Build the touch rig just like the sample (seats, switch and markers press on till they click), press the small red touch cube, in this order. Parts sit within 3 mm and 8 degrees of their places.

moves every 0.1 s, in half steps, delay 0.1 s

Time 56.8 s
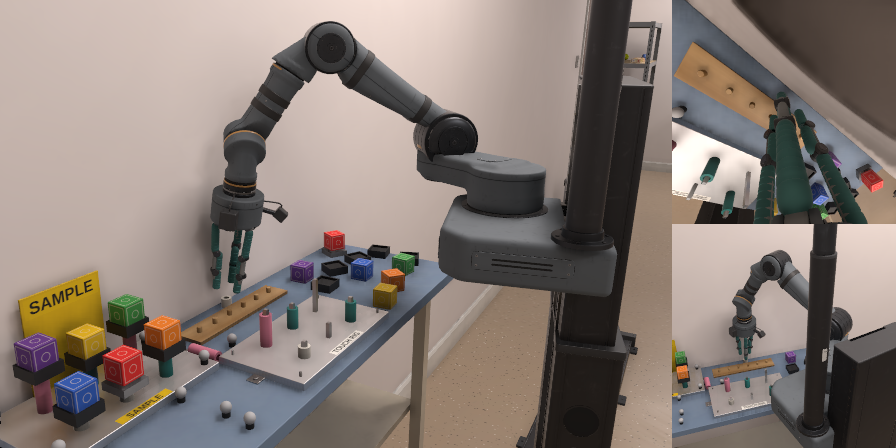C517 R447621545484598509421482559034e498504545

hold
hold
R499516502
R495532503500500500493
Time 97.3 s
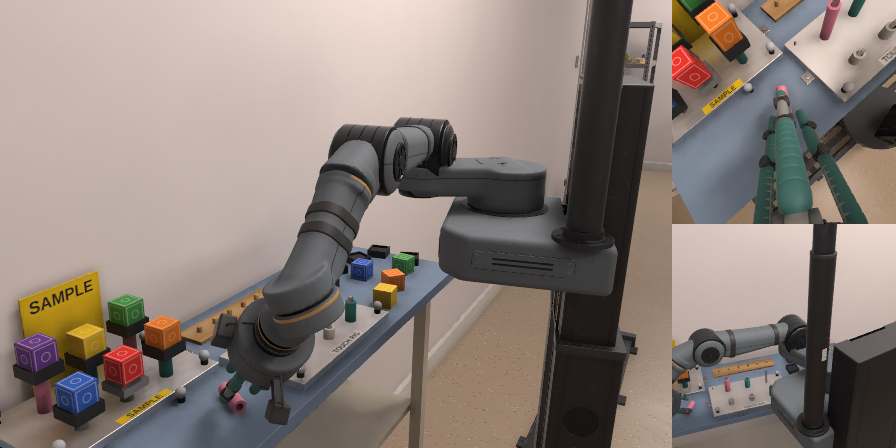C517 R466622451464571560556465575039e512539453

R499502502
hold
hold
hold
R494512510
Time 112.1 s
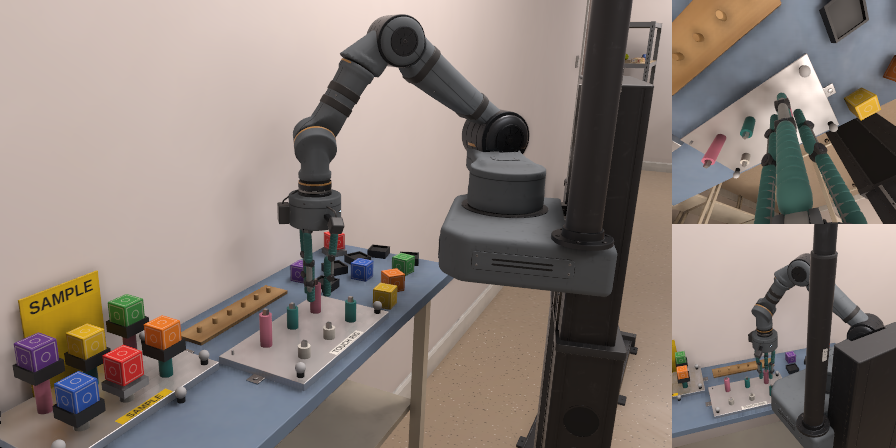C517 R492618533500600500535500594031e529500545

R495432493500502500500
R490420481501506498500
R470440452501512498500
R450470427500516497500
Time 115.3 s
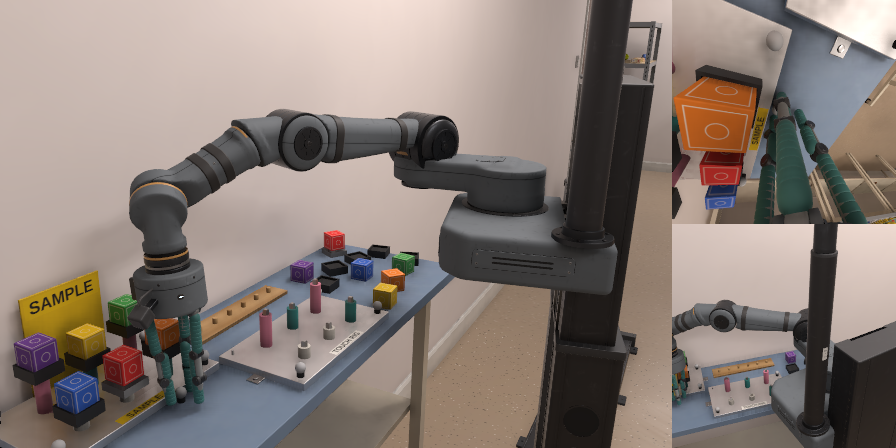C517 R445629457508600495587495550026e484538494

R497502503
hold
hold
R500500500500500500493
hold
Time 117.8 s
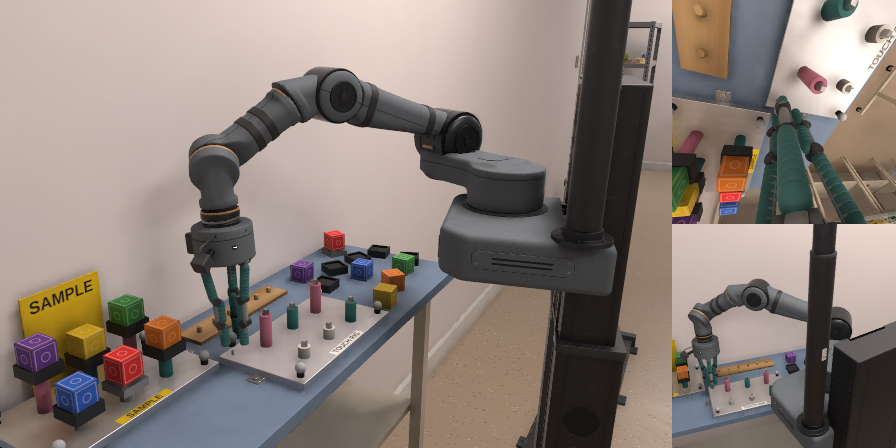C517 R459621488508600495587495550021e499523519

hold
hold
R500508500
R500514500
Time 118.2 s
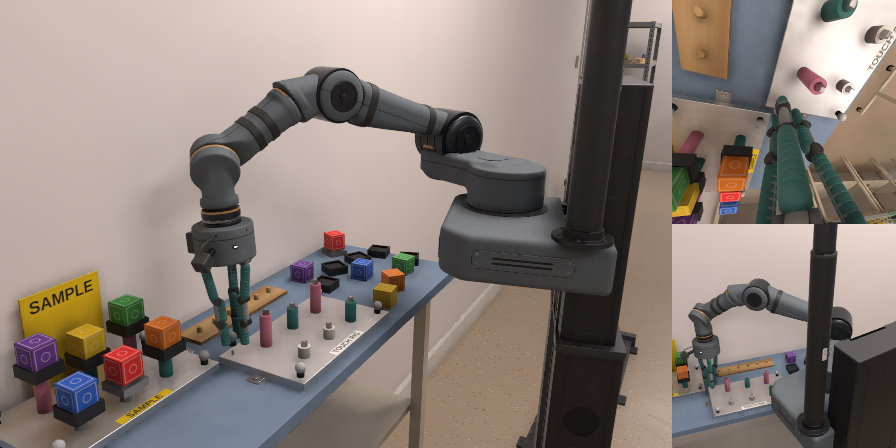C517 R460622488508600495587495549021e499523519

R500514500
R497512500
R500514500
R500514500
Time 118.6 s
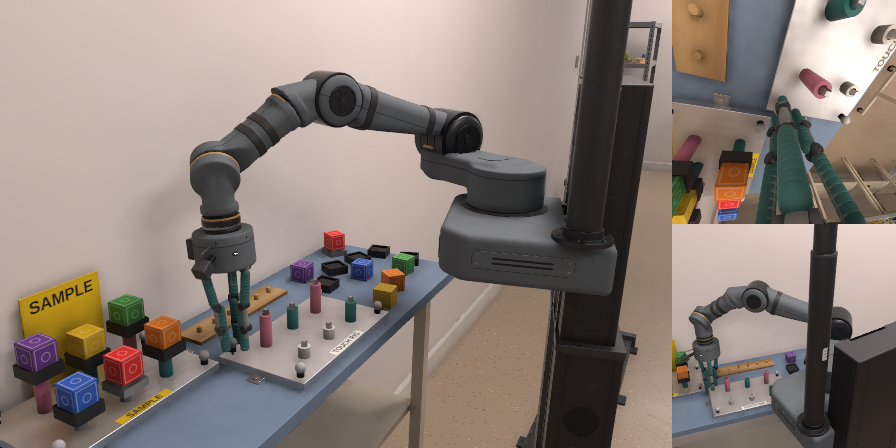C517 R459625488508600495587495549021e498525519

hold
hold
R500502500500500500512
hold
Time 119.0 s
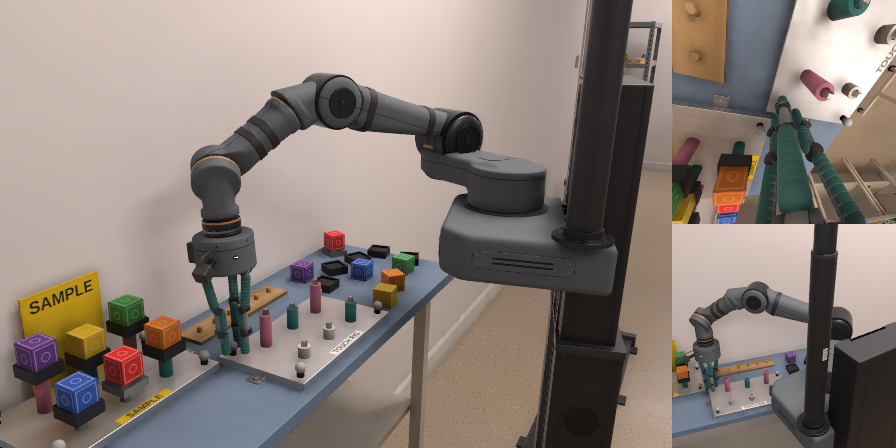C517 R459626488508600495587495549023e498525519

hold
hold
hold
hold
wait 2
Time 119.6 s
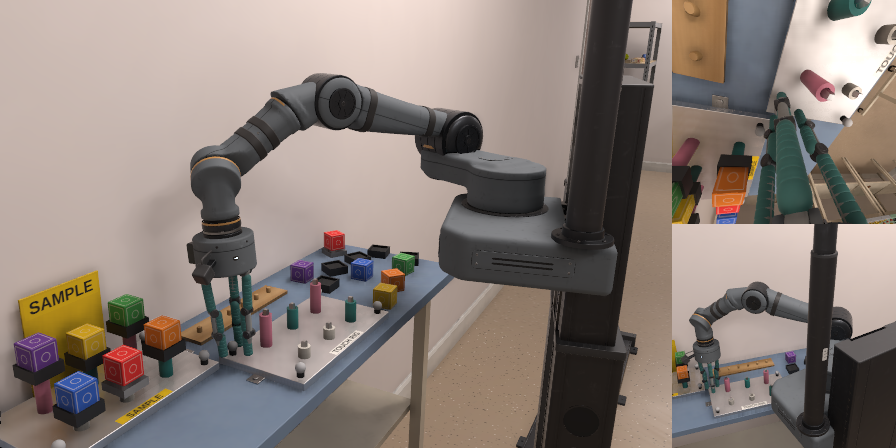C517 R459626488508600495587495549033e498526519

R493504505505492510500
R488506508510486516467
R493504505506490511500
R497502503502496504500
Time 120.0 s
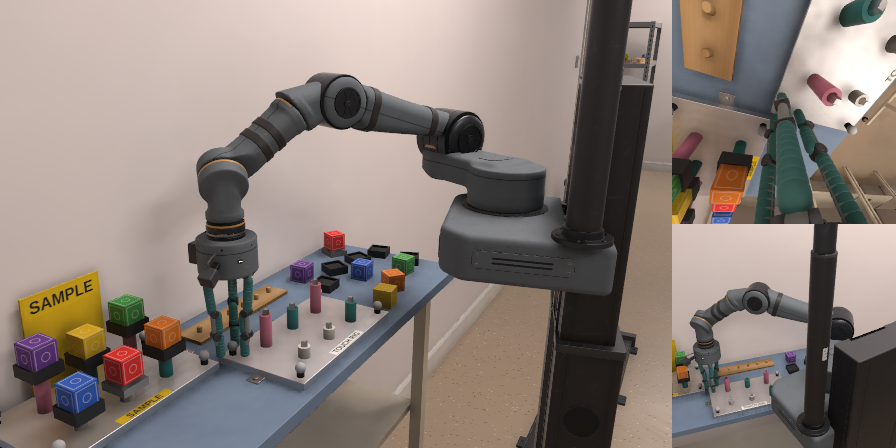C517 R458627489501600499583500555021e501525518

hold
hold
hold
hold
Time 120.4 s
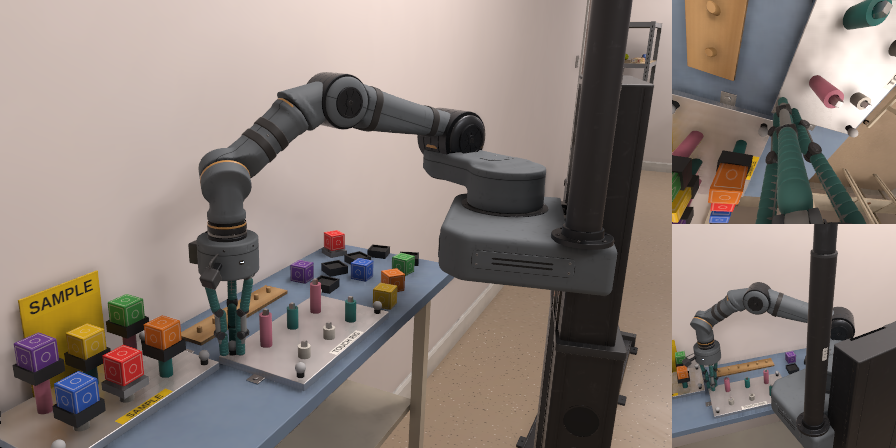C517 R458627489500600499583500555016e501525518

hold
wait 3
R500502500
R500508500
R500514500
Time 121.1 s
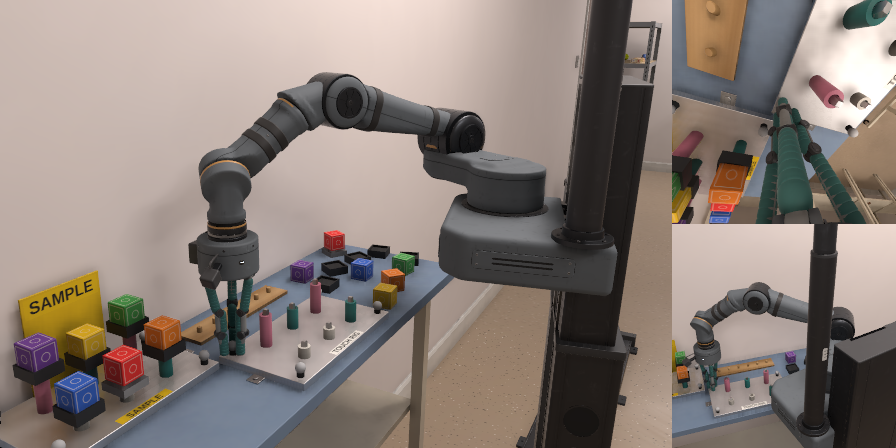C517 R458627489500600499583500555016e501525518

hold
R500514500
hold
R500514500
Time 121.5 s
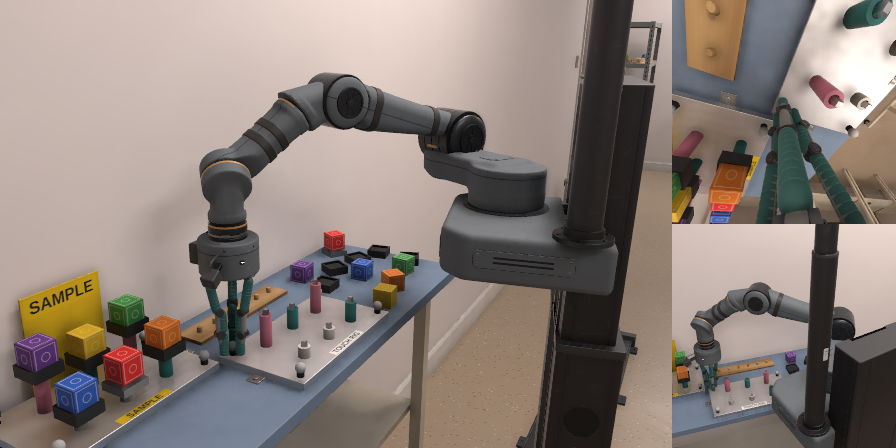C517 R458627489500600499583500555016e501525518

hold
R500506500
R500498500
R500496500
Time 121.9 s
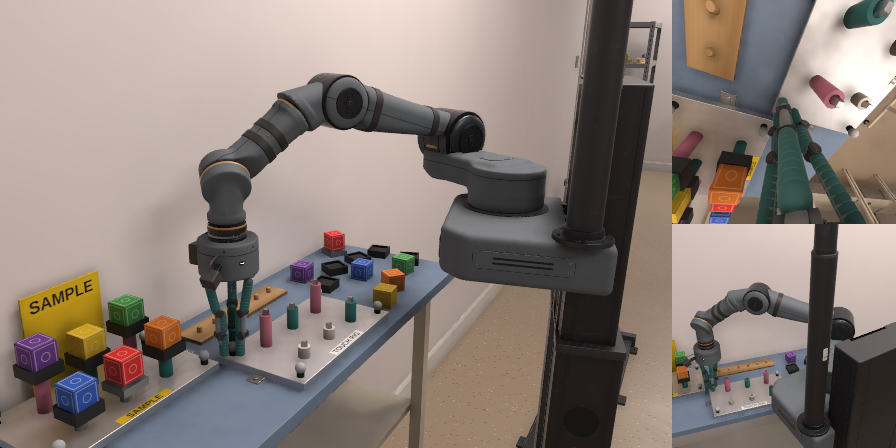C517 R458627489501600499583500555016e501525518

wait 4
R500494500
R500492500
hold
hold
R502494501
R502496501500500500511
hold
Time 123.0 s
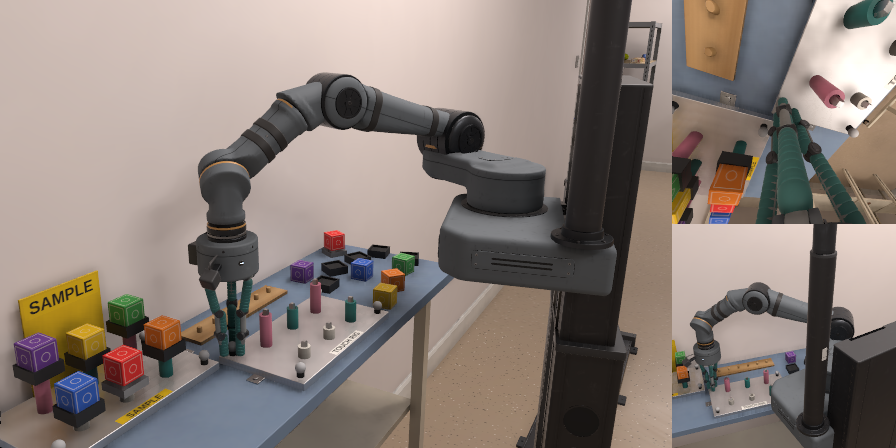C517 R458627489501600499583500555016e501525518

hold
R502502501
R500504500
hold
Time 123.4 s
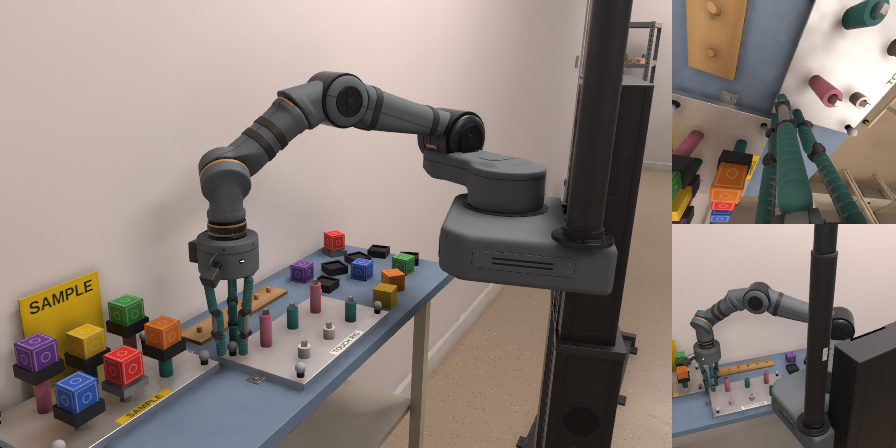C517 R458627489501600499583500555027e501525518

hold
hold
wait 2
R500504500
hold
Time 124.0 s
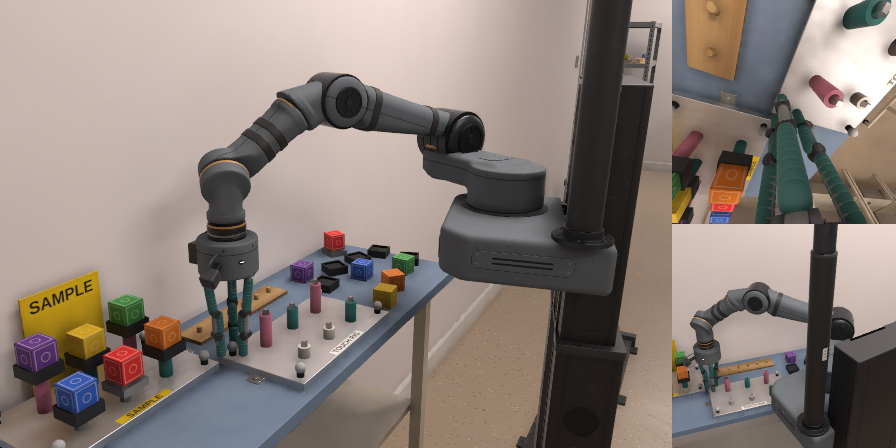C517 R458627489501600500583500555027e500525518

hold
hold
R500478500500500500540
R503456503500500500540
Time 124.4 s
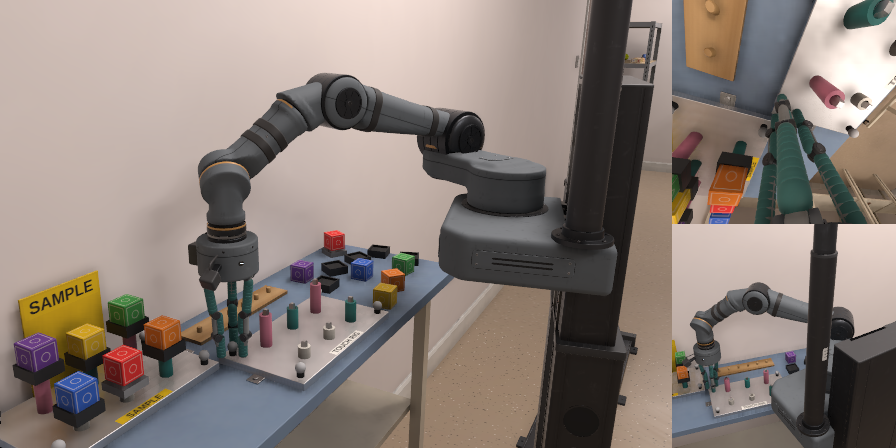C517 R458626489501600499583500555028e501524518

R510432516500500500540
R519418533500500500536
R529422555e541442544
R540440573501502498500e550452552
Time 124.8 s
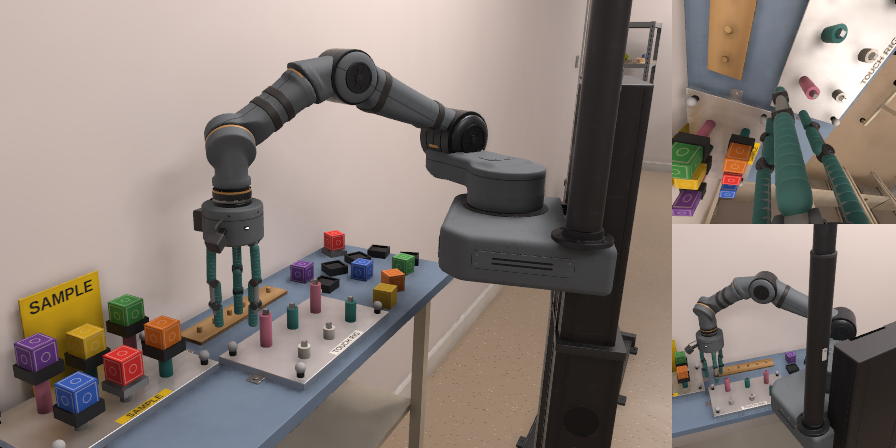C517 R462608498500600499583501555064e508512525

R547460586
R551472593
R553484594
R553490594501502498500
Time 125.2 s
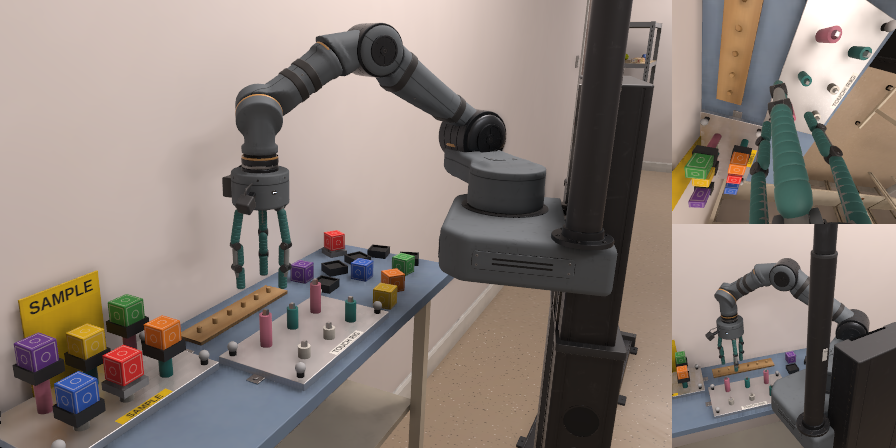C517 R471603515500600499584501555070e520503537

R553496594
R553498594
R553502594
R551504593
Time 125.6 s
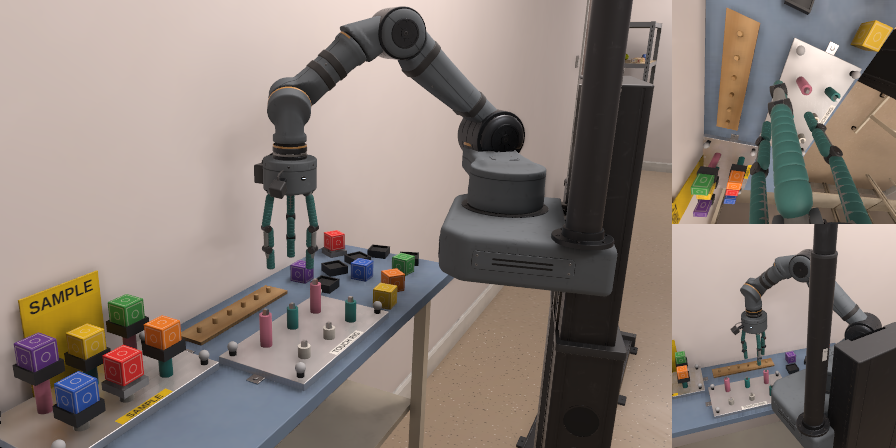C517 R483602536499600499584501554070e531496549

R551510593501502498500
R551516593e538498542
R550526592
R548538585
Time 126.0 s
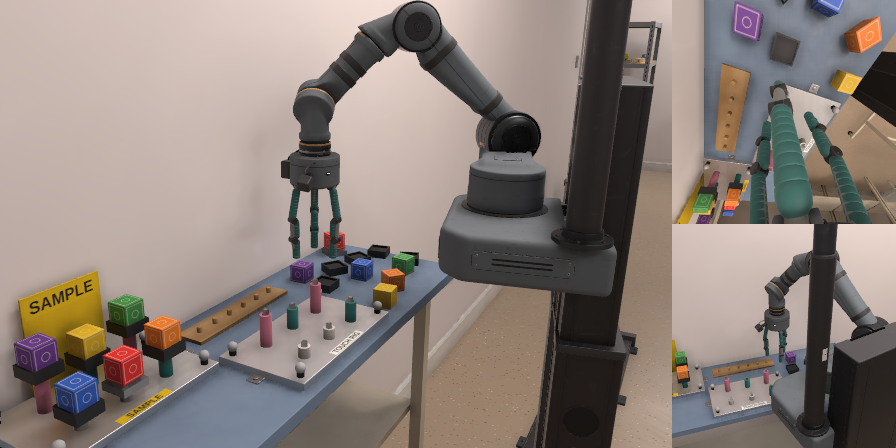C517 R495607559499600500585501553070e540495558

R539556571501502498500
R529570555
R516566533e473528522
R507550514500500500500e479524511
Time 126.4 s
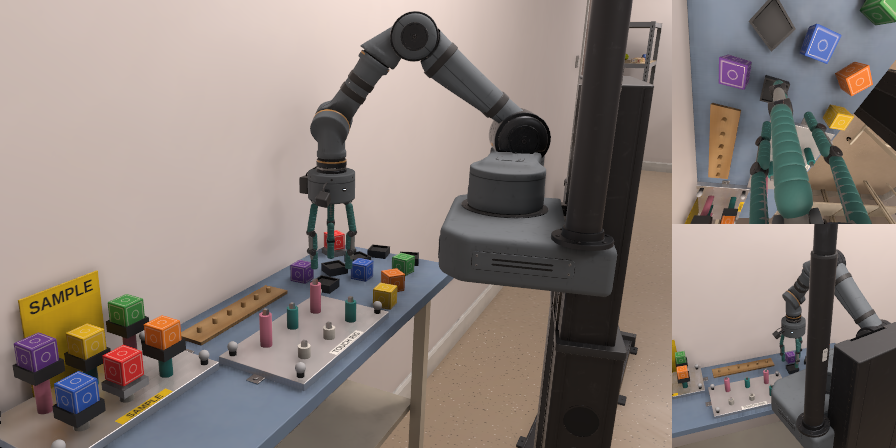C517 R500619569500600500585500552070e537500565

R500528503e486516504
R501510498
hold
hold
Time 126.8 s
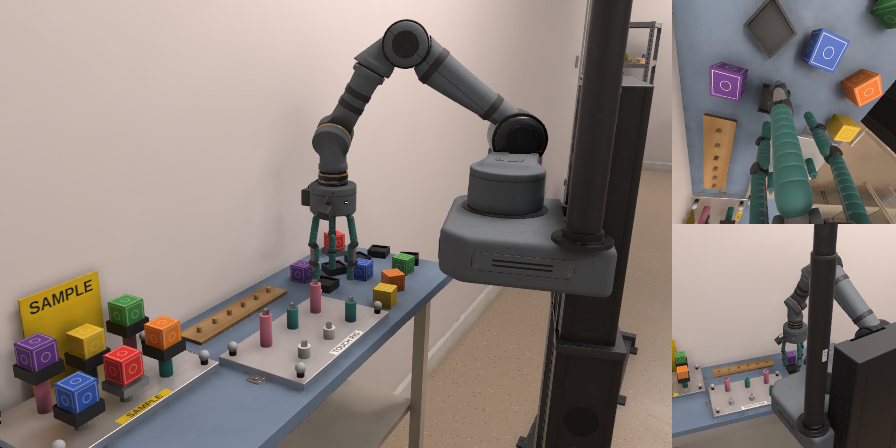C517 R500623569500600500585500553070e536502565

R498518499
R498534499500500500493
R498536499
R499528502
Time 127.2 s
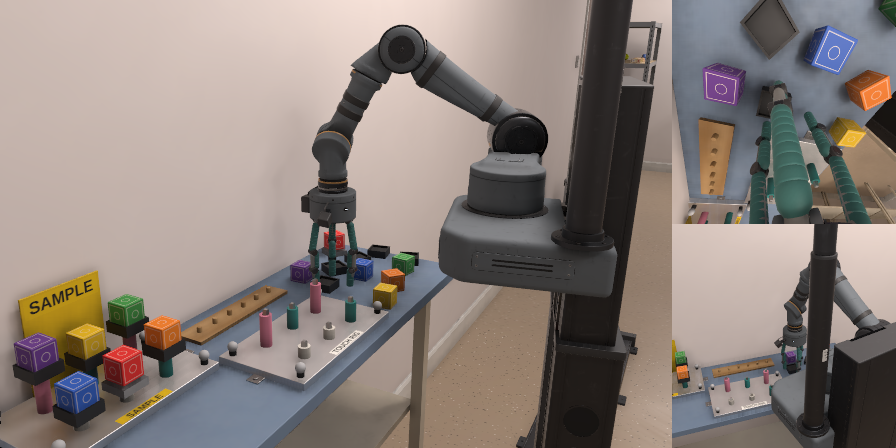C517 R500630569501600500585500553063e533506566

R500516500
R500506500
hold
R500500500500500500491
hold
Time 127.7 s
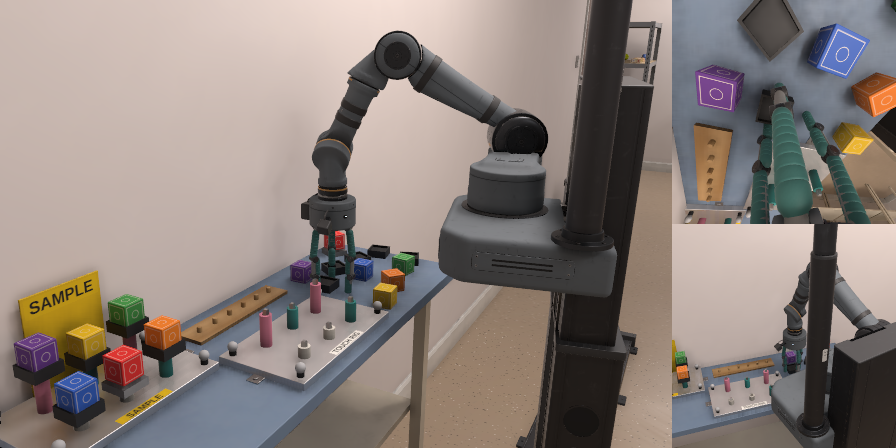C517 R500631569500600500585500553063e532508566

hold
hold
hold
hold
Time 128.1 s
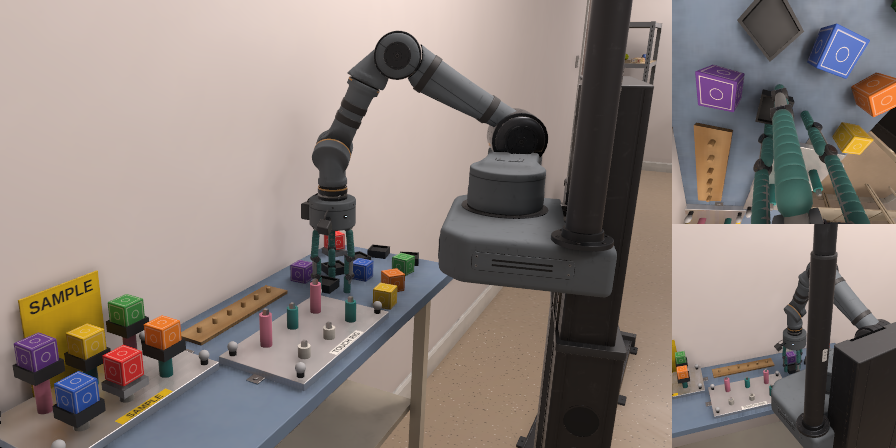C517 R500631569500600500585500553057e532508566

R500500500500500500496
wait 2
R501478498
R500456494
R499434477500502500500
R497422455
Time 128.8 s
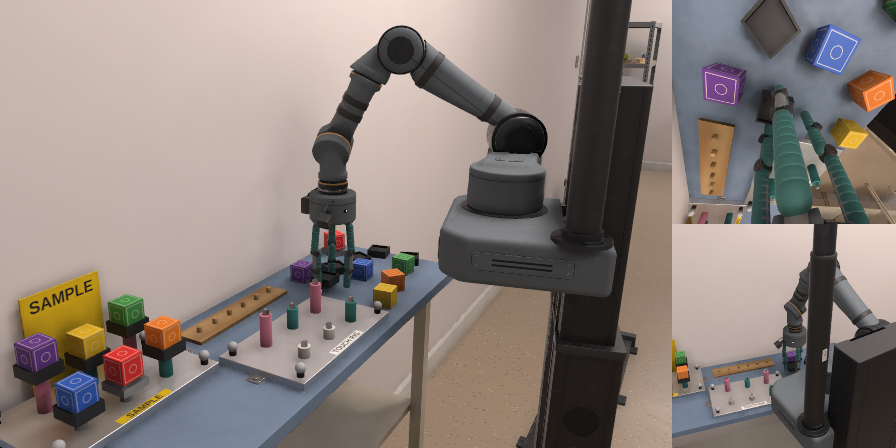C517 R500622567500600500585500552057e536501564

R494426431
R492442413
R490460403e510482450
R489470397498502499500
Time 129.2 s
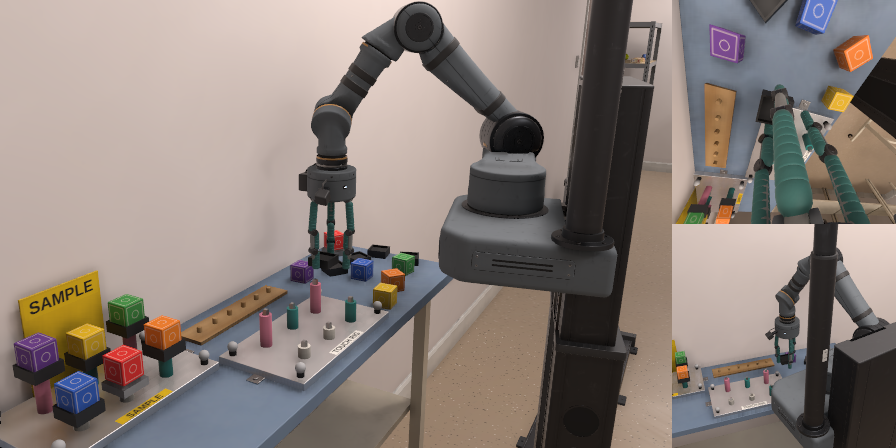C517 R499610552500600500586500552057e540493554

R489480394
R488486393
R488492393
R490496393
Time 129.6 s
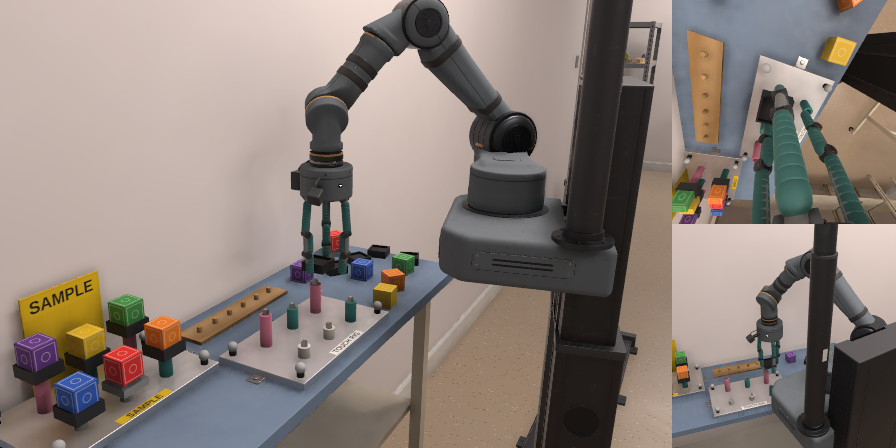C517 R496606529500600500586500551057e537493543

R490498393499502502500
R488500393
R489504394
R489510394
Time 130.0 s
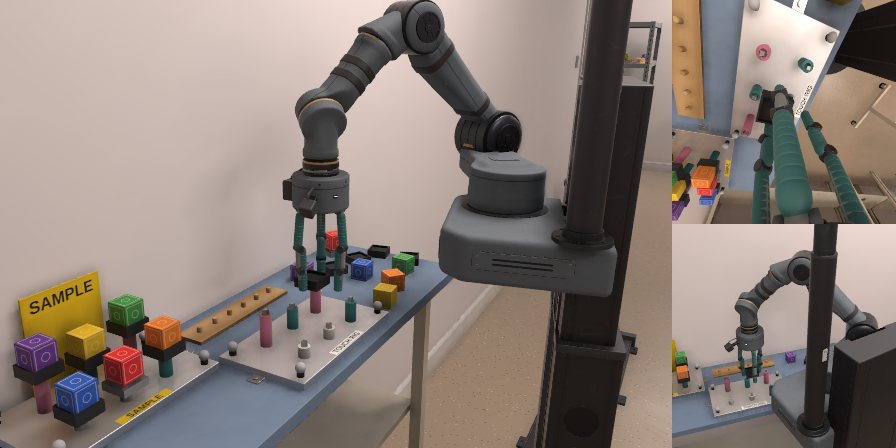C517 R494606503500600500587499550057e533497531

R490526403497502500500
R492544418
R494550452
R496544483
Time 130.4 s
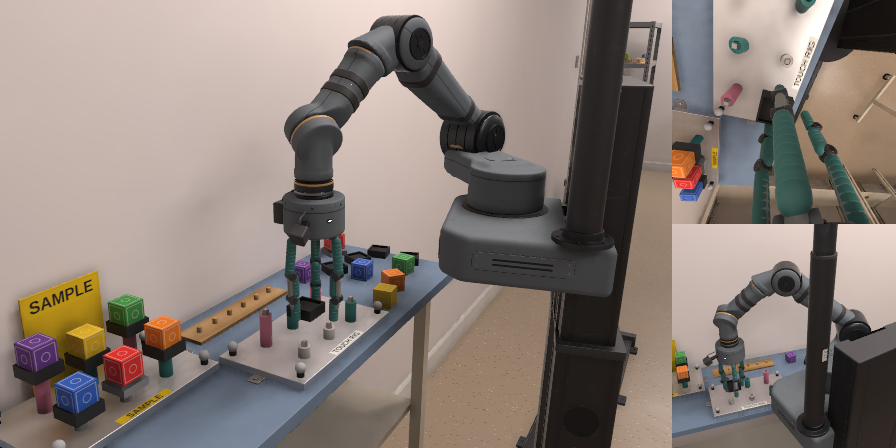C517 R493614486501600500587499549057e526505519

R498528499
R500512503
hold
hold
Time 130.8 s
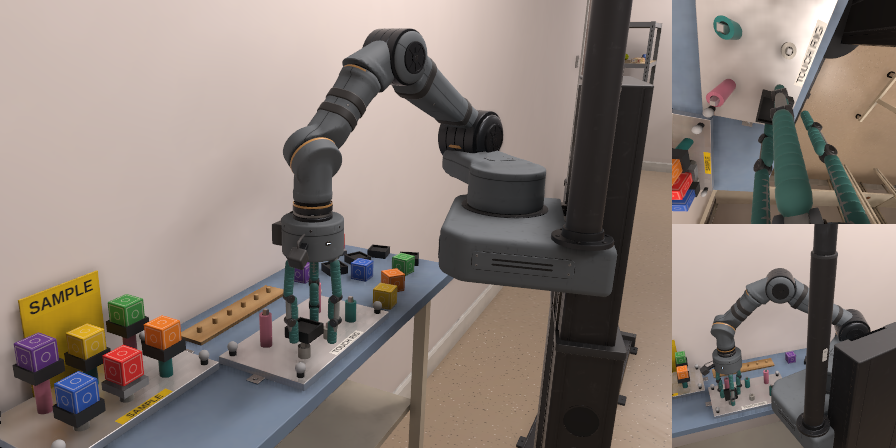C517 R493618485500600499587500549057e526507518

hold
R499506502500500500490
R499512502
R500514500
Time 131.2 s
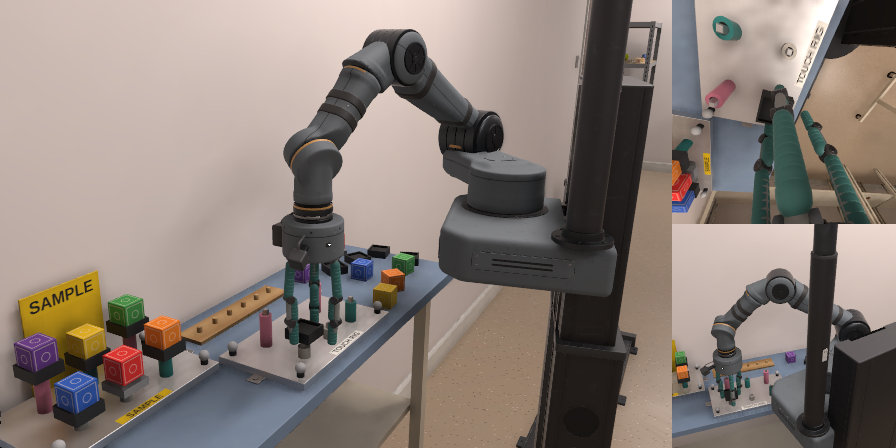C517 R493619486500600499587500549056e525508518

R500512500
R500514500
R500518500
R500520500e487506491
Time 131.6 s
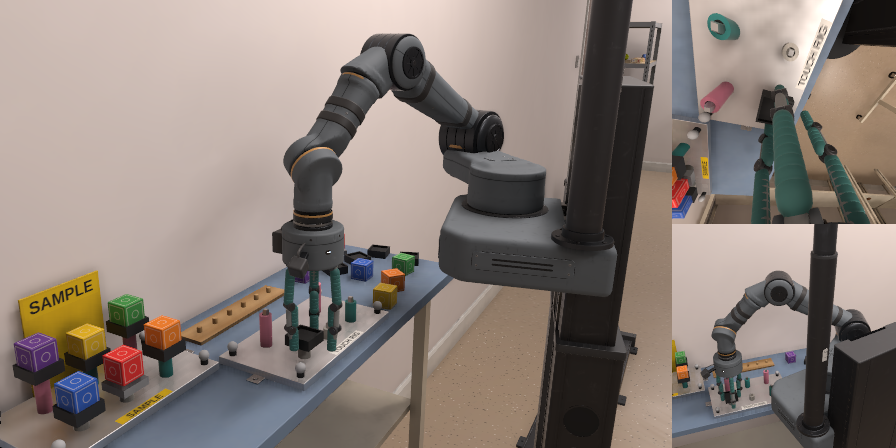C517 R493622486500600499587500549056e525510517

R500518500e488504492
R500518500501498498500e492508493
Re491506495
hold
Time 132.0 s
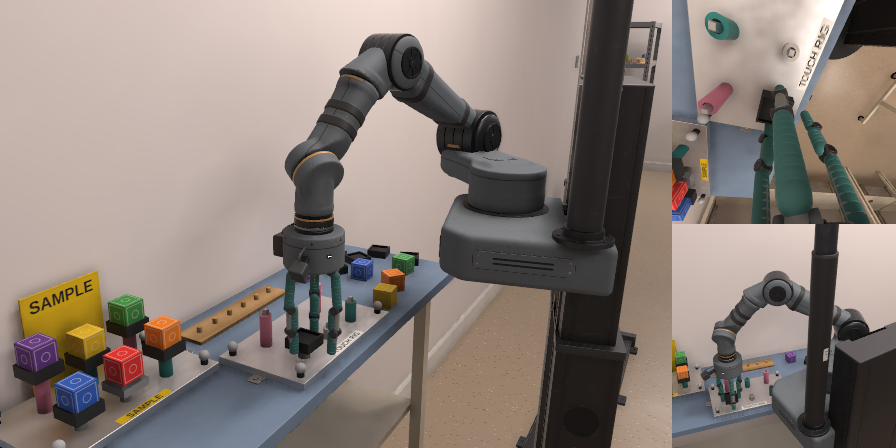C517 R493623486499600500587500549056e523509516

hold
R500506500
R500498500
R500496500
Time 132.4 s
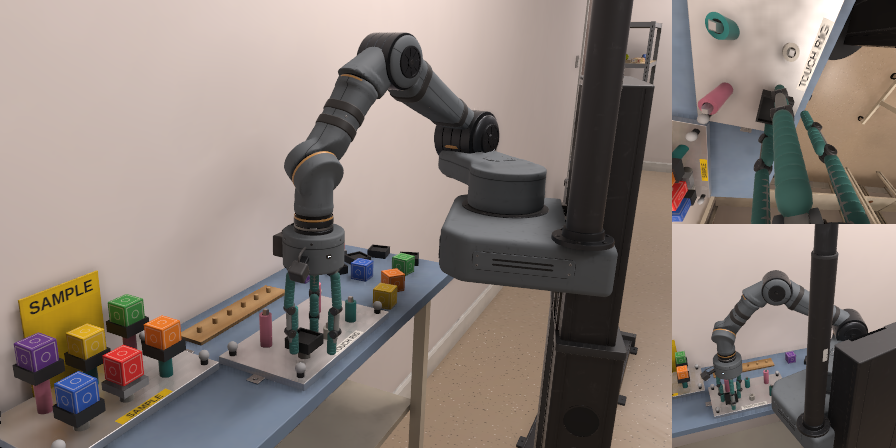C517 R493623486500600500587500549056e523509516

hold
hold
R500498500
R500500500500498500511
hold
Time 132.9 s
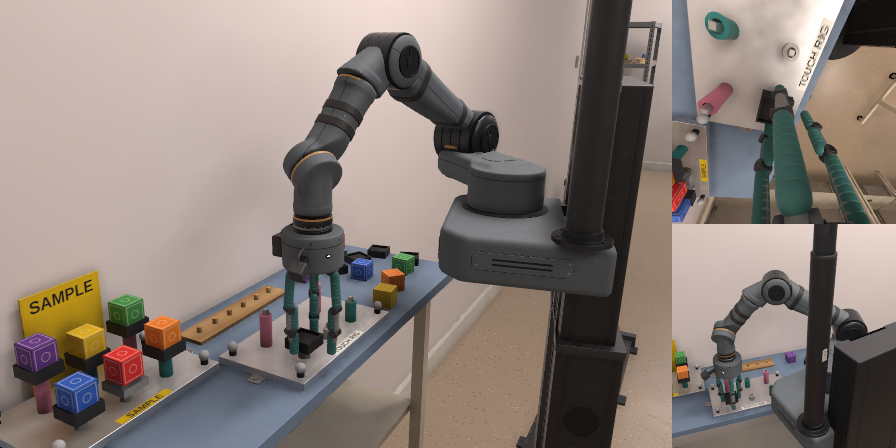C517 R493623486500600500587500549057e523509516

hold
hold
hold
hold
R502482501500500500503
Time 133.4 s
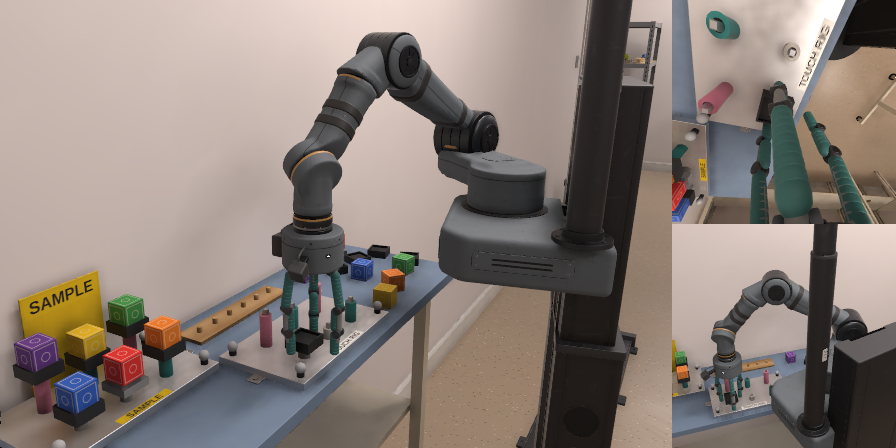C517 R493622486500600500587500550067e523509516

R500460506
R502440525500496500500
R503432551500494500500
R505444576500492500500
